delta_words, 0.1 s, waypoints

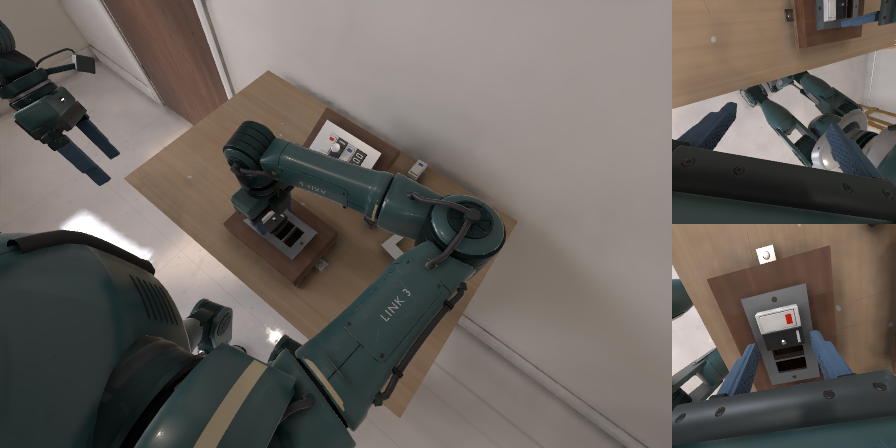R -113 567 292, 0 100 0, 62 0 78, 63. L -394 458 338, 38 87 -32, 39 -47 -80, 110. Base. Camera 647, 2 90 44, 100 -2 0

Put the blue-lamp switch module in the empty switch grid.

R left 1 up 11 near 1 tipaway 0 L right 1 up 1 B501500500
